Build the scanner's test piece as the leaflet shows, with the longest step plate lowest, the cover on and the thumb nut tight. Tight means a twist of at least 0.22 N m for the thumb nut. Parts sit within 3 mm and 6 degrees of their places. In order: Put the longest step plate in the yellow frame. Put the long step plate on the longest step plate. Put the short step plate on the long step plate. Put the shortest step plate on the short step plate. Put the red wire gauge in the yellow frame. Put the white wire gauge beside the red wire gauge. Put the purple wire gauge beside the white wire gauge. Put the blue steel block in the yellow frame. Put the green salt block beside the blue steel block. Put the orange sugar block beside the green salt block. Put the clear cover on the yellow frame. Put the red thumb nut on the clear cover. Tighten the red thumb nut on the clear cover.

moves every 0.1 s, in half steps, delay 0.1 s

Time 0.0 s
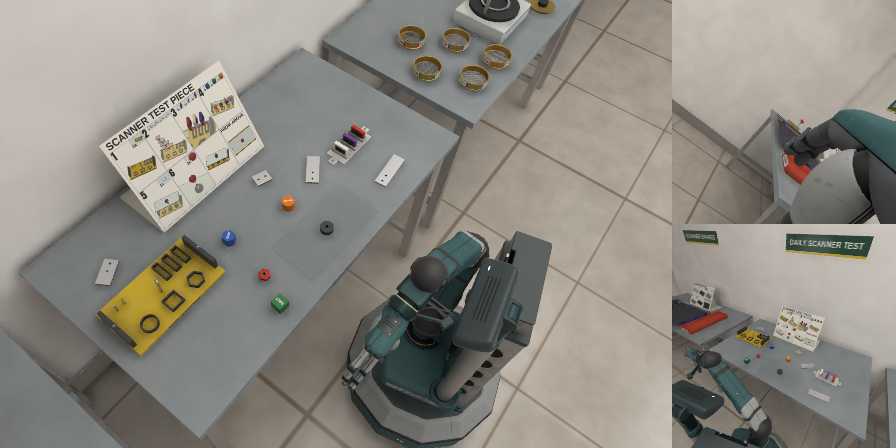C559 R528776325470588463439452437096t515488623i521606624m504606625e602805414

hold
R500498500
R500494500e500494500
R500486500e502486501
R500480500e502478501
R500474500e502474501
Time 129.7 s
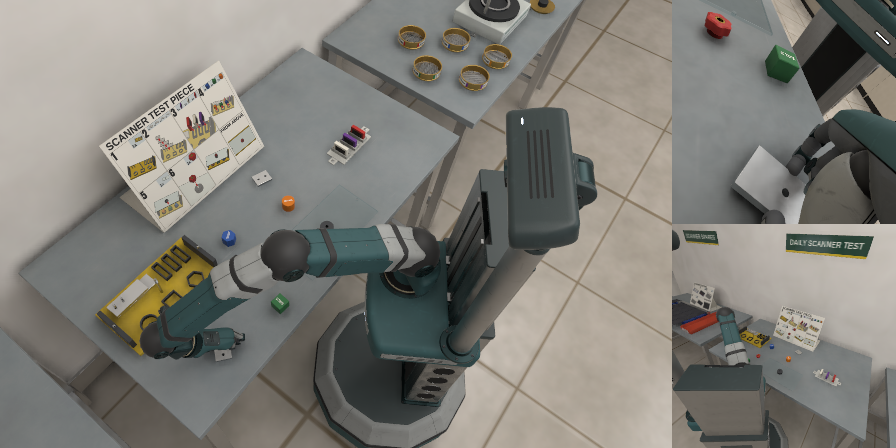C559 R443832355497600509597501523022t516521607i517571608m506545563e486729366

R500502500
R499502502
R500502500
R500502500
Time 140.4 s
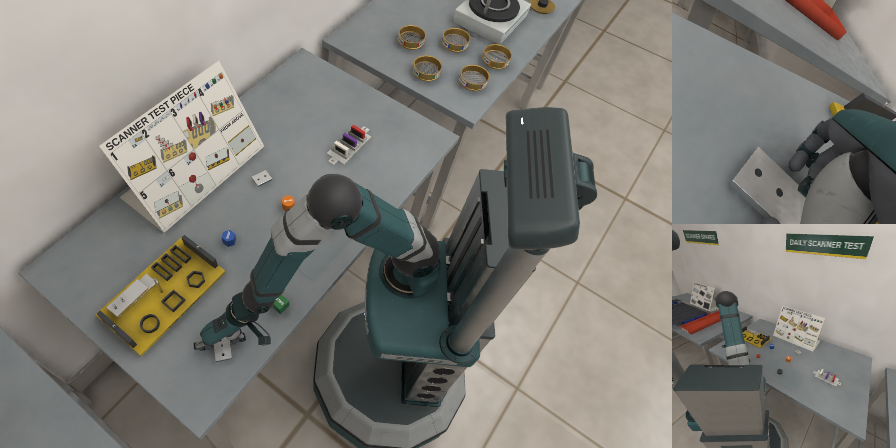C559 R443831356500600500404500473031t516515607i516579608m506544574e508700378

R500504500
hold
R502502501
R500504500
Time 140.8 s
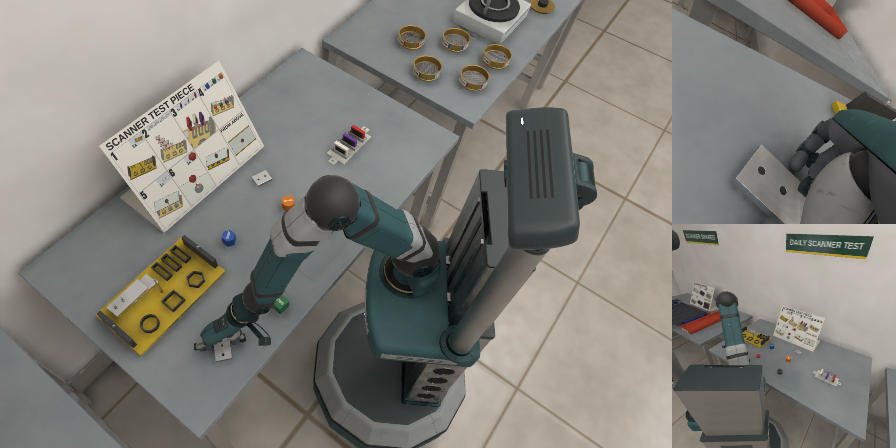C559 R443832356500600500404500473031t516515607i516579608m506544574e507701378

hold
R500500500
hold
hold
hold
Rt499500500
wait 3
R500502500
hold
R500504500
Rt501500500
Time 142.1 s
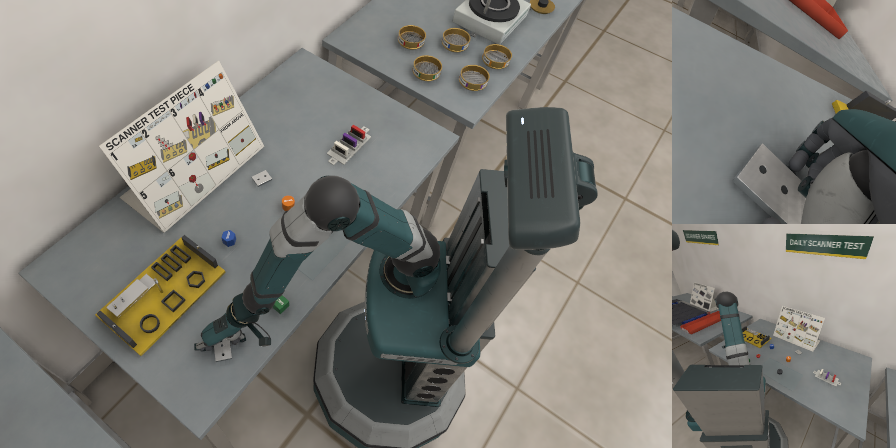C559 R443833356500600500404500473030t515516607i516578608m506544574e507701378

hold
Ri500499500
hold
Rt501501499i500498500
Rt501504499i501495500
Rt501505499
Rt501505500i501495500
Rt500504500i500495500
Rt500500501
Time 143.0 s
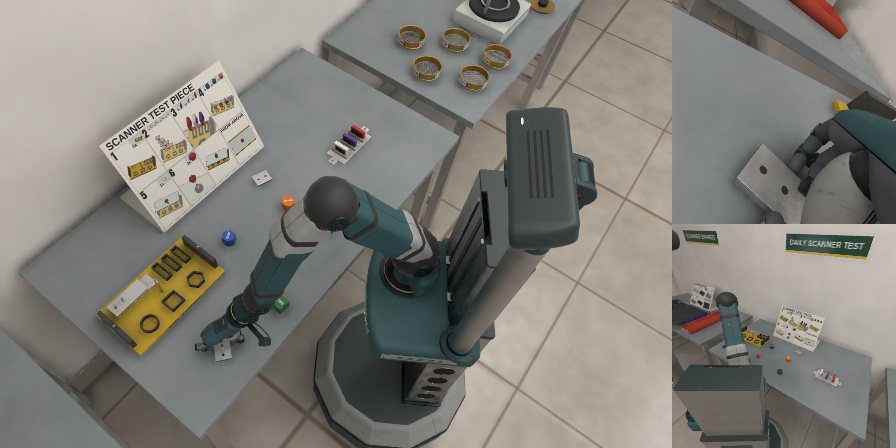C559 R443833356500600500404500473023t517520606i517573607m506544574e507701378

Rt500499500i500499500
Rt500502499i500497499m500500497
hold
Rt500505499i500496499m500500497
Rm500500497
Rm500500497
Rm500500497
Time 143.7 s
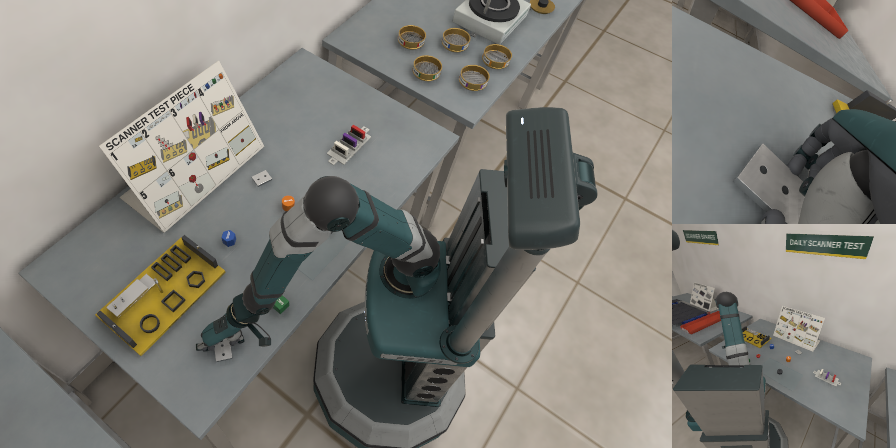C559 R443833356500600500404500473022t516521606i517572607m506544570e507701378

Rm500500497
hold
R500500500m500500497
R500498500
R500494500
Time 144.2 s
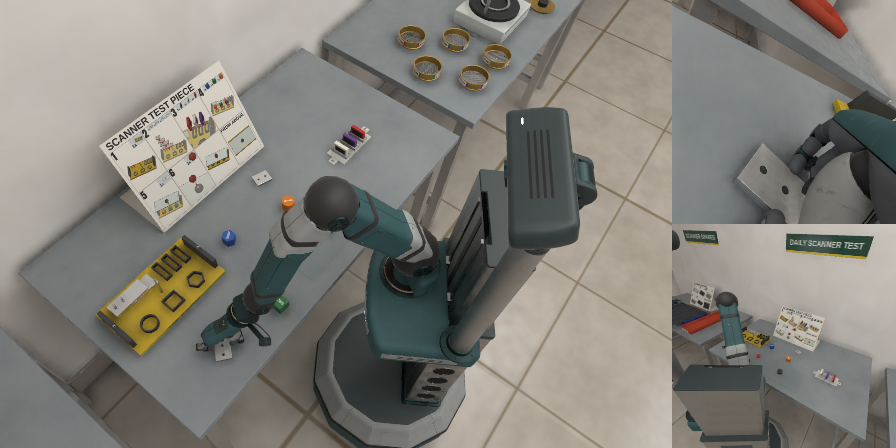C559 R443833356500600500404500473022t516521606i517572607m506544566e507701378

R500490500m500501498
R500488500
R500486500
R499482502
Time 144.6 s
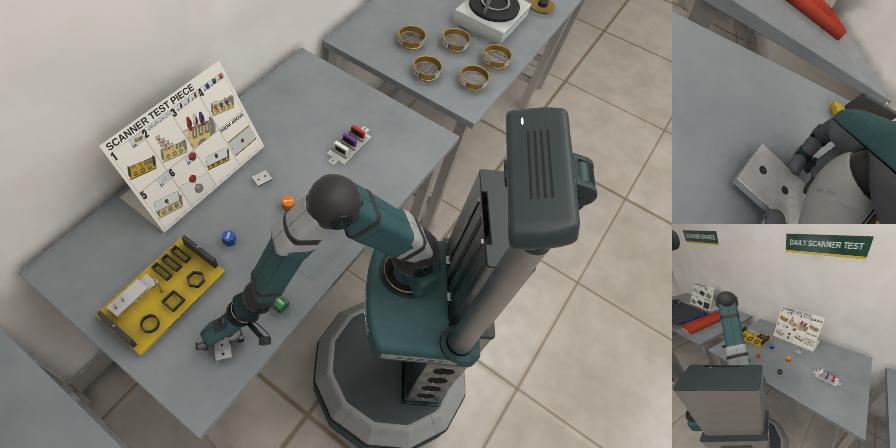C559 R443831356500600500404500473022t516521606i517572607m506545564e508700378

R499480502
R500482500
R498480499
R500480500
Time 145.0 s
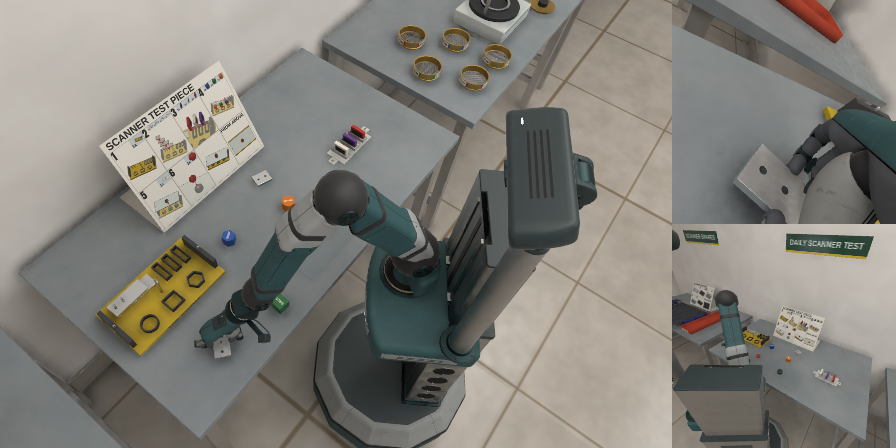C559 R443827356500600500404500473022t516521606i517572607m506545563e511698379

R500478500
R500478500
R500476500
R500476500
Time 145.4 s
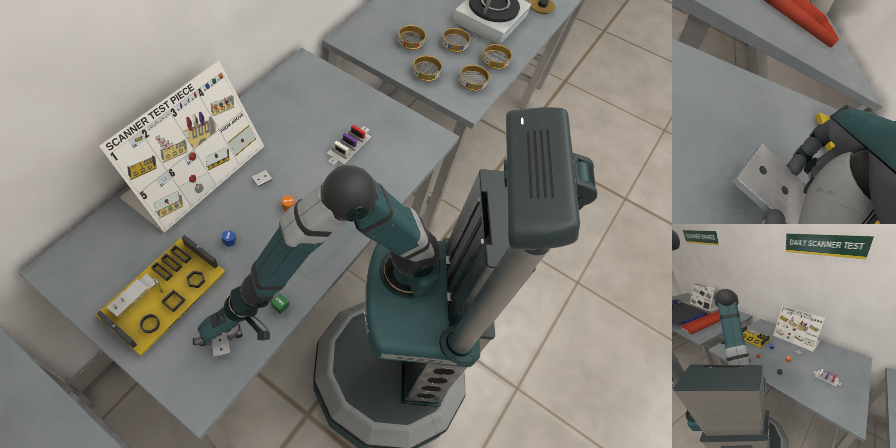C559 R443823356500600500404500473022t516521606i517572607m506545563e514696380

R500478500
R500480500
R500480500
R500482500
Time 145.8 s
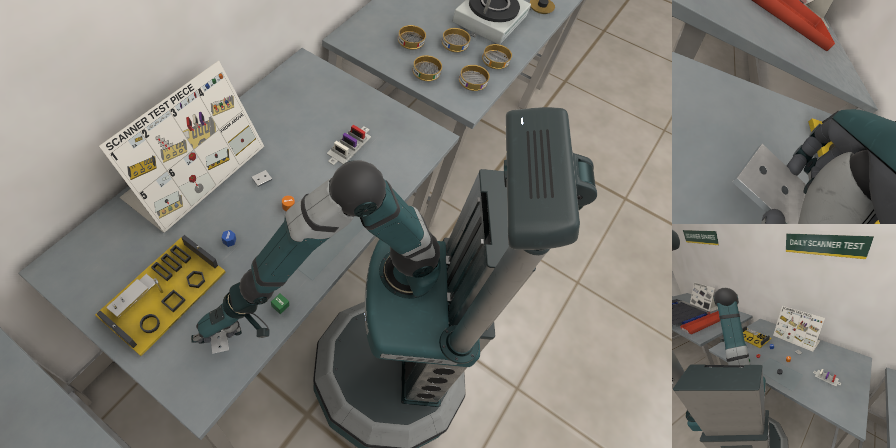C559 R443818356500600500404500473022t516521606i517572607m506545563e518693381

R500486500
R500492500
R500496500
hold
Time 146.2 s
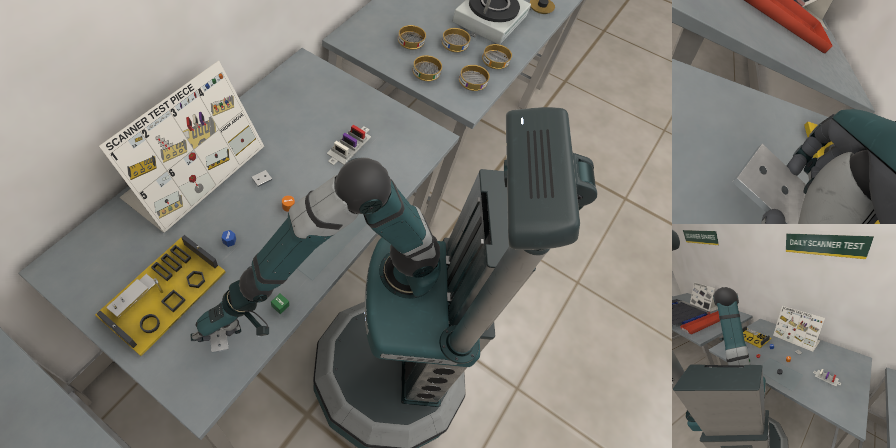C559 R443815355500600500404500473022t516521606i517572607m506545563e520692381

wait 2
R498498506500502500500
R495498512500504500500
R495498516500504500500
R493500518500504500500
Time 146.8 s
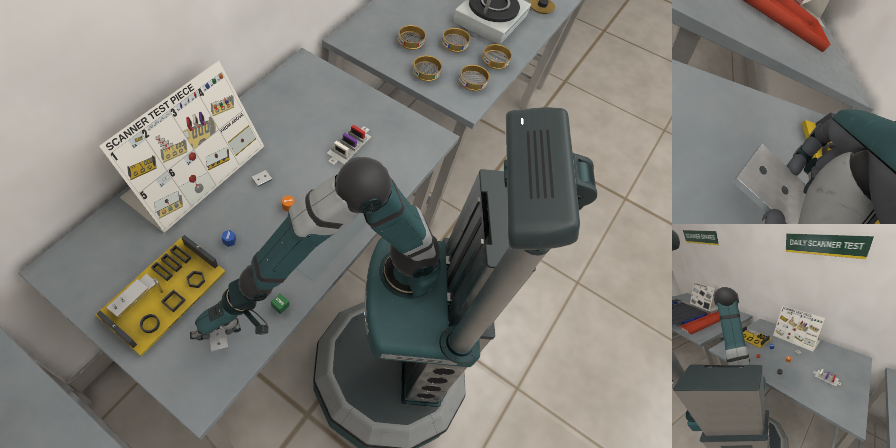C559 R442815357500600500403500474022t516521606i517572607m506545563e520692382

R492500522500506500500
R492500529500508500500
R488498537500508500500
R489498542500510500500
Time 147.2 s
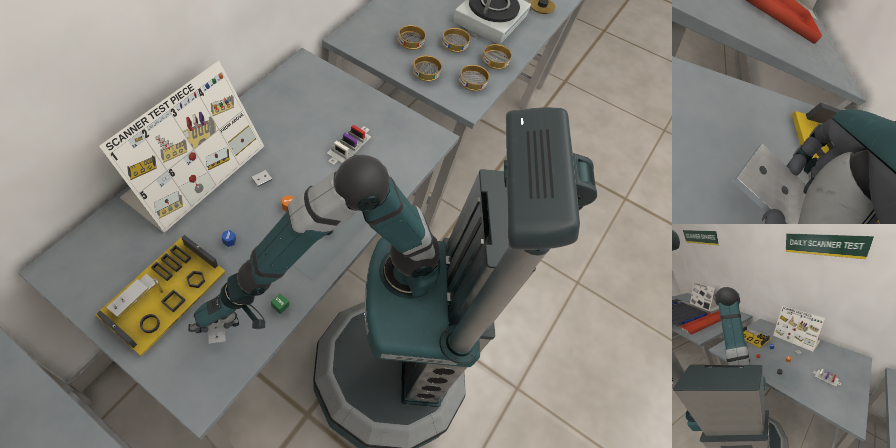C559 R441815361500600500402500478022t516521606i517572607m506545563e520692383

R488498550500512500500
R487498554500512500500
R483498561500514500500
R483498569500516500500
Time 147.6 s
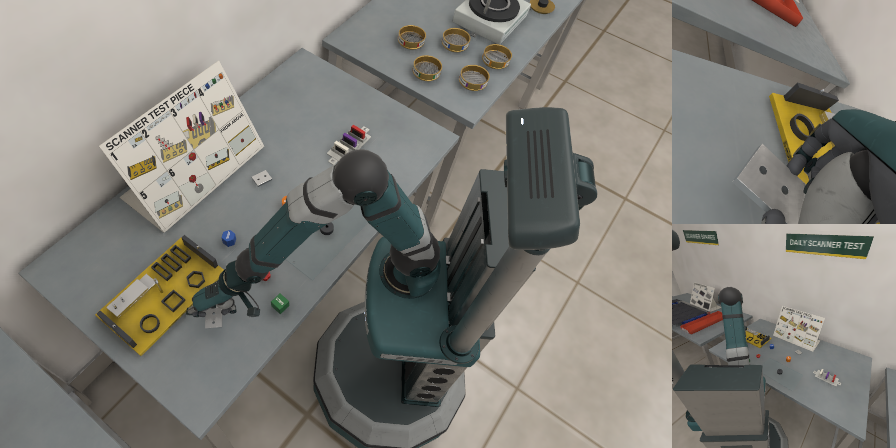C559 R438815371500600500401500486022t516521606i517572607m506545563e519692386

R484498577500518500500
R486498584500518500500
R488496594502520501500
R491494599502522501500
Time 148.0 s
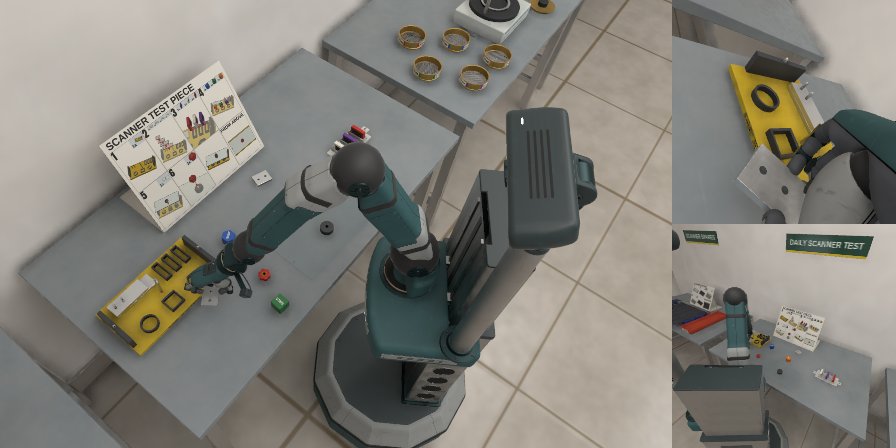C559 R435815386500600499400500499022t516521606i517572607m506545563e518693391

R496494600500522500500
R500496601501522498500
R506496603501522498500
R510496601502522501500
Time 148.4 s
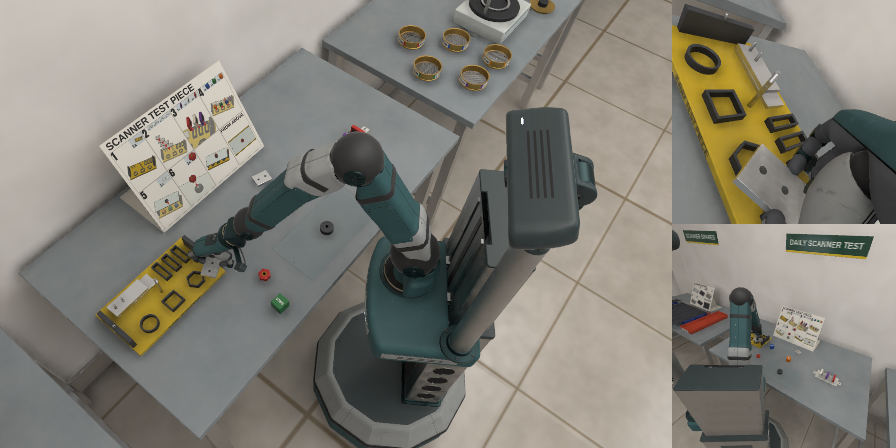C559 R434814406500600499401500516022t516521606i517572607m506545563e518693398

R514494602502522501500
R516494604502522501500
R522496603500522500500
R526496601501522498500
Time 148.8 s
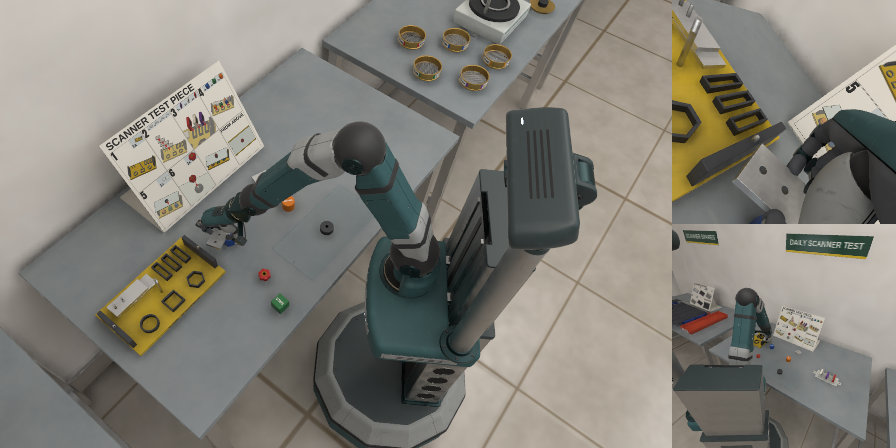C559 R436813427500600499405500532022t516521606i517572607m506545563e519693404

R530498602501522498500
R534498600502522501500
R540498597502522501500
R544498595500522500500
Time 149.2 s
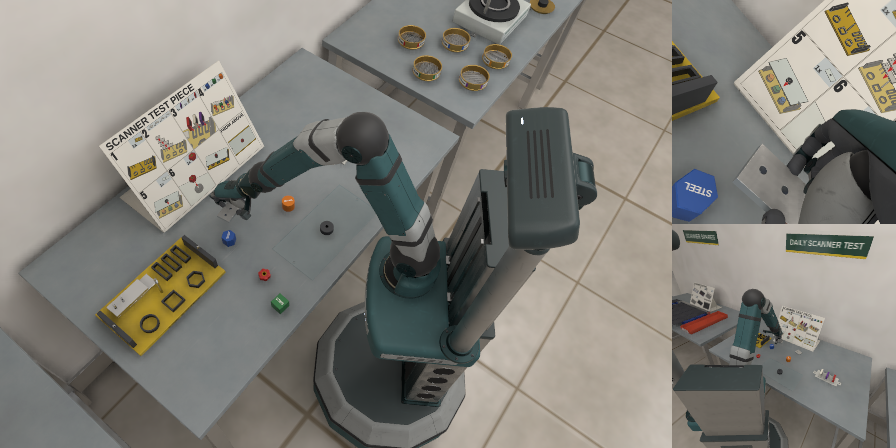C559 R442812448500600499412500547022t516521606i517572607m506545563e521694411

R546496595500522500500
R549494595500522500500
R555494591501522498500
R561496589501522498500
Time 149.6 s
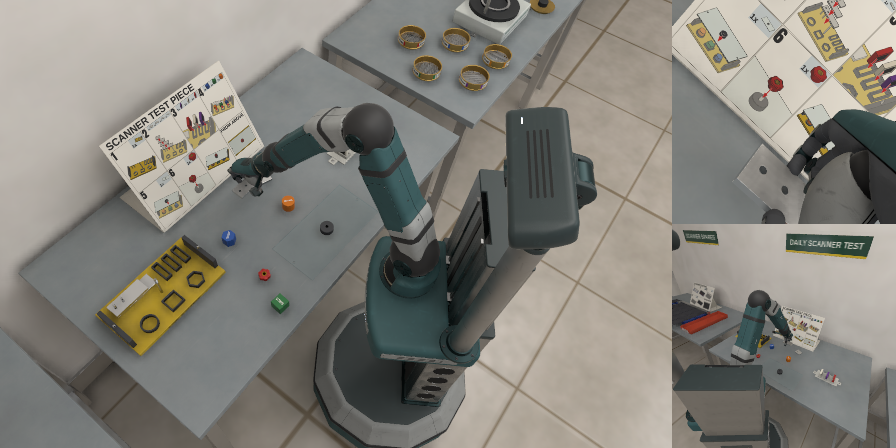C559 R451811467500600499421500561022t516521606i517572607m506545563e524694417

R567498586502522501500
R571496581502522501500
R572494580501522498500
R575492579501522498500
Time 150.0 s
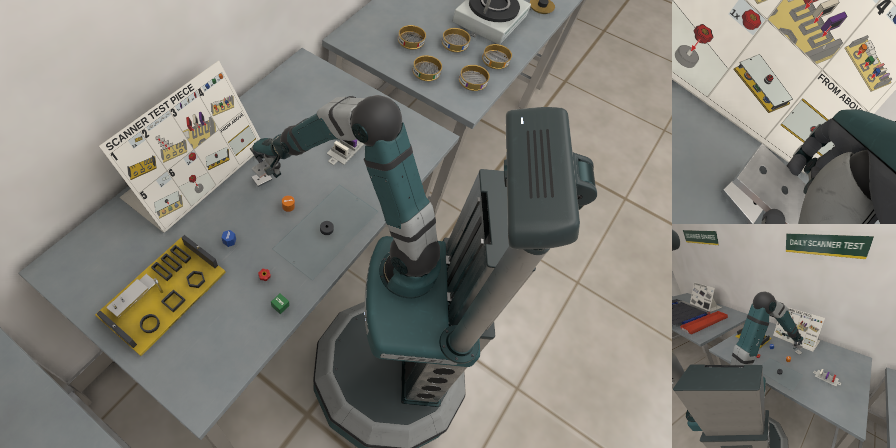C559 R464811485499600500432500573022t516521606i517572607m506545563e528694422

R580494579501522498500
R584496574501522498500
R587498571500522500500
R588498567500524500500
